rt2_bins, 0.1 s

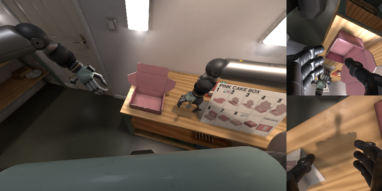R 416 -317 945, 0 0 -100, 65 76 0, 76, tips 0 -47 145, 23 46 147, 0 46 147, -23 46 147. L 495 196 1091, -7 -50 -86, 100 1 -9, 39, tips 0 30 145, 23 -28 147, 0 -28 146, -23 -28 146. Base. Head -4 54. Camera 126 -4 1502, 59 -4 -81, -7 -100 0

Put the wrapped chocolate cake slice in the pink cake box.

0 128 128 128 128 128 128 100 128 128 128 128 128 128 128 128 128 128 128 128 128 128 128 128 128 128 175 128 128 128 128 128 128 128 128 128 128 128 128 124 105 139 128 128
